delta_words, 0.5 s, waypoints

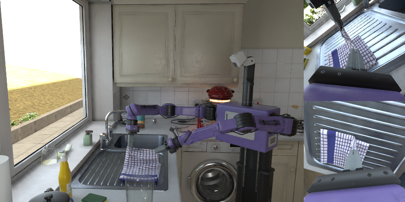R -128 497 1464, -7 99 -14, -34 11 93, 2. L 33 530 1447, -86 46 20, 46 56 69, 3. Camera 634, 0 15 99, 100 0 0

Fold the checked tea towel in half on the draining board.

R right 5 up 44 near 3 tipnear 7 cw 2 tipright 14 open 1 L up 1 tipaway 0 close 2
